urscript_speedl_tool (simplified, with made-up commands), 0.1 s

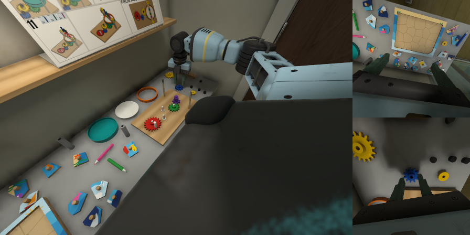R 18 441 606, 0 100 -1, 94 0 -34, 35. L -436 241 -72, 0 100 0, -58 0 -82, 110. Base. Head -55 52. Camera 1245, 0 78 62, 100 0 0

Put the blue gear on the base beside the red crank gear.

right: speedl(in_tool([0.000, 0.000, 0.000, 0.00, 0.00, 0.00]), a=5)
right: rq_move(175)
left: speedl(in_tool([0.000, 0.000, 0.000, 0.00, 0.00, 0.00]), a=5)
left: rq_move(0)
set_base([0.000, 0.000, 0.00])
set_head([0.00, 0.00])
